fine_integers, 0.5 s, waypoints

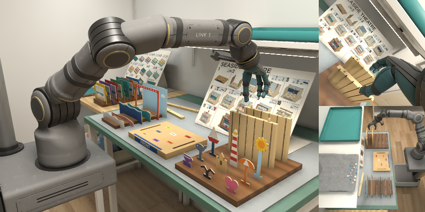R 560 -250 229, 3 0 -100, 100 0 3, 51, tips 13 7 105, 18 71 106, 3 72 105. Base. Camera -119 -738 445, 55 79 -29, 82 -58 -2
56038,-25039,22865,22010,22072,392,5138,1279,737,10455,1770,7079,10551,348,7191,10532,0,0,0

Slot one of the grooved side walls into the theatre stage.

55979,-25061,15719,22008,22070,404,2277,1378,2855,10166,1769,5375,10359,347,5984,10436,16,3,5
